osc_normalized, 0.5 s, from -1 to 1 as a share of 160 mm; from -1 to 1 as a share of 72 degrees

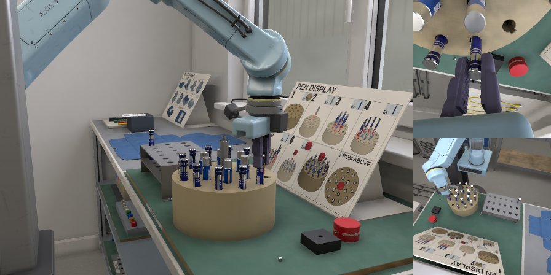R 24 -529 156, 0 0 -100, 51 -86 0, 14. Camera -627 -163 350, 92 -35 -20, -36 -93 0

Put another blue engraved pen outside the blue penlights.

[0.000, 0.001, -0.069, 0.000, 0.000, 0.000, 0.75]
